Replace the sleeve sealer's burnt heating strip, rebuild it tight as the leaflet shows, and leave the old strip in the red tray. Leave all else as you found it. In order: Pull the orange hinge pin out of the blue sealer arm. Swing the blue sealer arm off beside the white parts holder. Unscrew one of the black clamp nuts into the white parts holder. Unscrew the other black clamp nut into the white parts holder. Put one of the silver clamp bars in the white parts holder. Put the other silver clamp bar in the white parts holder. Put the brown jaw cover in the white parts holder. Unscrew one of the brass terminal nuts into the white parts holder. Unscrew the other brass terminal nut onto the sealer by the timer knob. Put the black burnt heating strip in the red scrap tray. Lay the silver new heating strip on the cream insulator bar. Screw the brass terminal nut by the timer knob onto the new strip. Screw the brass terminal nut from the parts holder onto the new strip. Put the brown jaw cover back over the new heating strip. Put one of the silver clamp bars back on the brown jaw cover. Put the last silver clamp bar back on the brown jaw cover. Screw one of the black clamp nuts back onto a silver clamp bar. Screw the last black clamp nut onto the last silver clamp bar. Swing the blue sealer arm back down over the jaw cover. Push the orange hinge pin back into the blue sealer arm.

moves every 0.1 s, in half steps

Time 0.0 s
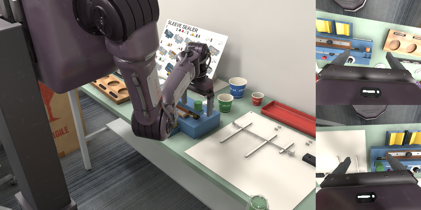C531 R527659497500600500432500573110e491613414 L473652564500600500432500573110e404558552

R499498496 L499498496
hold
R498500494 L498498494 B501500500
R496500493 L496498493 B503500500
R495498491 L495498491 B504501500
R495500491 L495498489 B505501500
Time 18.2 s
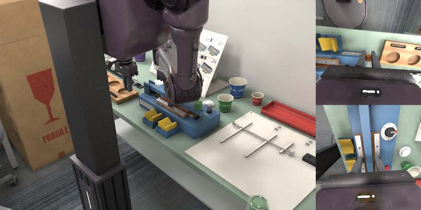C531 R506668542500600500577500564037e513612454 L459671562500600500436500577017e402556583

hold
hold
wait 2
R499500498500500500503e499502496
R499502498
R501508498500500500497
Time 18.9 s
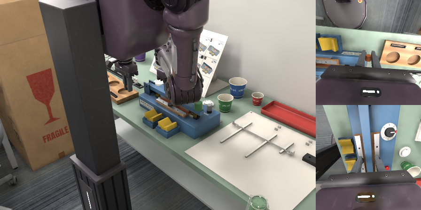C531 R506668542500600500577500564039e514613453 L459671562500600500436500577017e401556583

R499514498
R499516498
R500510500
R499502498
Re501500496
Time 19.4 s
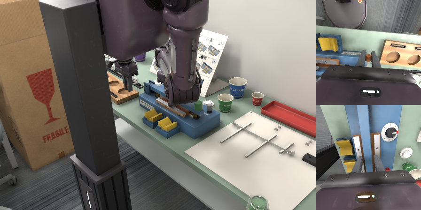C531 R506671542500600499577500564034e512613453 L459671562500600500436500577017e401556583

R499504498
R501512498501500502503
R500512500
R498506501
R500502500
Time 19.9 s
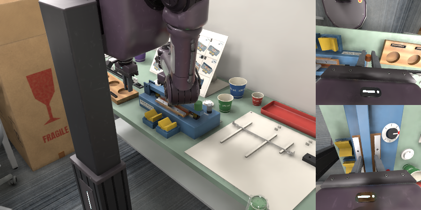C531 R506674542499600500577501564037e512613453 L459671562500600500436500577017e401556583

R501500498500500500494
hold
hold
R499498498500500500504
hold
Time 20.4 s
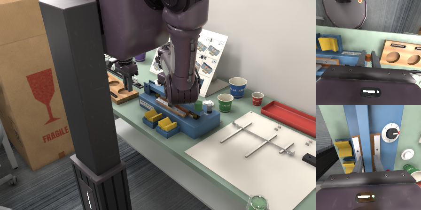C531 R506674543499600499577501564031e512612453 L459671562500600500436500577017e401556583

hold
hold
R501500496502500499469
hold
hold
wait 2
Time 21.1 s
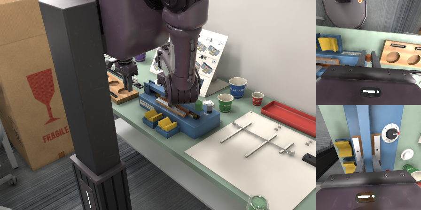C531 R506674543500600500577500564022e512613453 L459671562500600500436500577017e402556583

hold
R501498498
hold
R499496498500500500500
R499494498
R499490498
R499486498
R499486496
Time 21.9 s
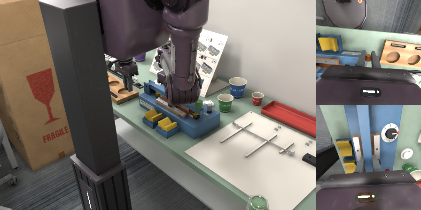C531 R506672543499600500577501564022e512613453 L459671562500600500436500577017e402556583

R499486496
R501486498
R501486498
R499486496
R499486496
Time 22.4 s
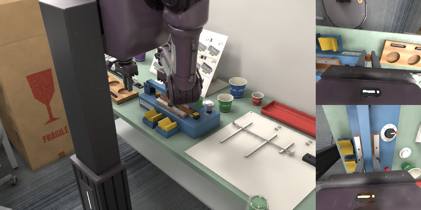C531 R506669542500600500577500564022e513613452 L459671562500600500436500577017e401556583

R501486498
R501486498
R499486496
R499486496
R501486498
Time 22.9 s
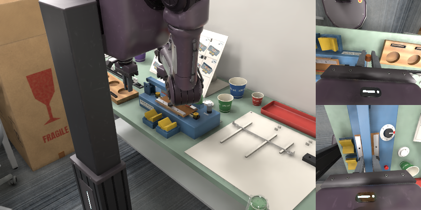C531 R506666542500600500577500564022e514613453 L459671562500600500436500577017e401556583

R501486498
R499486496
R499486496
R499486496
R499488496
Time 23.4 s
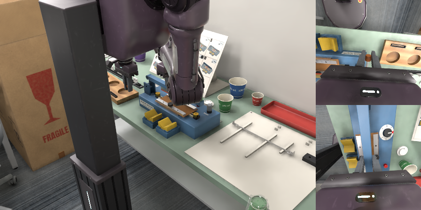C531 R506663542500600500577500564022e514613453 L459671562500600500436500577017e401556583

R499490496
R499490498
R501492498
R501492498
hold
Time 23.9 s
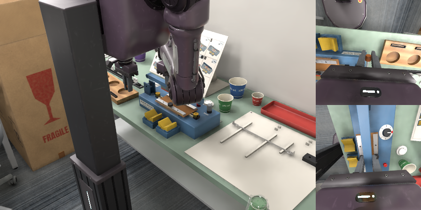C531 R506661542499600500577500564022e515613453 L459671562500600500436500577017e401556583

hold
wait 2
Re492500500
hold
hold
R505498490e493502496
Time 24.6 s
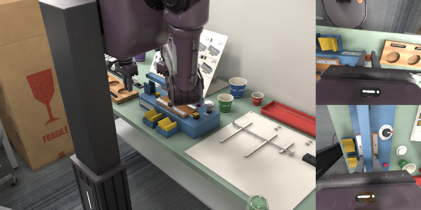C531 R506661542500600500577500564022e514613452 L459671562500600500436500577017e401556583

R509498483
R517498474
R522496468
R528496460
R532496453
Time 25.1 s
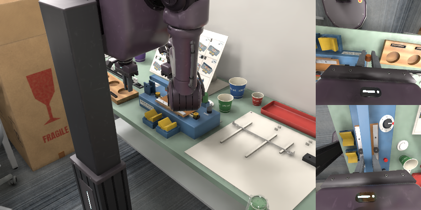C531 R510661537499600500577500564022e513614445 L459671562500600500436500577017e401556583

R536496445
R540496440
R542496437
R542498437
R542500437
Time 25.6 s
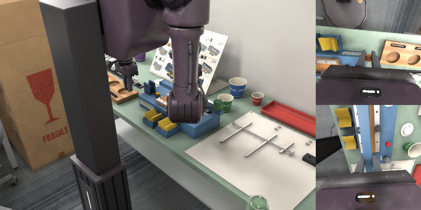C531 R522661520499600500577500564022e513614430 L459671562500600500436500577017e401556583

R540500438
R540500438e478490456
R539502436
R540502433
R540500433
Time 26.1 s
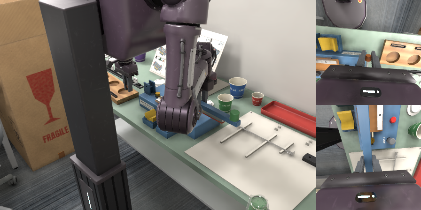C531 R533661503499600500577500564022e506611417 L459671562500600500436500577017e401556583

R541500435
R541500435
R540502433
R540508433
R537514436
